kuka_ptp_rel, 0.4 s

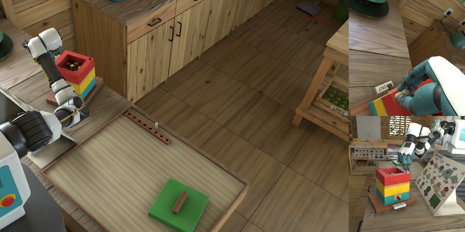R joints 33 42 89 27 -87 20, 532 -522 225, 0 0 -100, 91 -41 0, 2, tips 15 38 124, 24 55 125, 6 53 125, -10 43 56, -22 42 51. Torso joints 459. Base. Camera -728 42 1288, 45 -52 -72, -68 -72 10

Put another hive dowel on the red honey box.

PTP_REL {A1 -1.03, A2 0.20, A3 0.23, A4 0.19, A5 0.79, A6 0.36}
GRIP(0.0)
